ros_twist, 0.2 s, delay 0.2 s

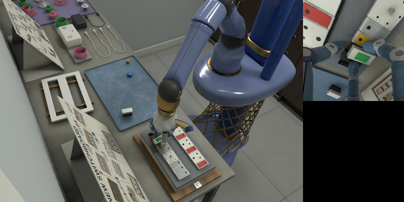R 530 207 81, 1 -1 -100, 100 0 1, 35, tips 0 -25 146, 22 13 147, -22 13 146. Base. Camera 891 677 927, -36 -57 -74, -87 49 5

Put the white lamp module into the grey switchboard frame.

twist: {linear: {x: 0.016, y: -0.003, z: 0.036}, angular: {x: 0.00, y: 0.00, z: 0.00}}
gripper: {position: 0.035}
thumb: {thumb_x: 0.000, thumb_y: 0.000, thumb_z: 0.000}
index: {index_x: 0.000, index_y: 0.000, index_z: 0.000}
middle: {middle_x: 0.000, middle_y: 0.000, middle_z: 0.000}
cmd_vel: {linear: {x: 0.000, y: 0.000}, angular: {z: 0.00}}
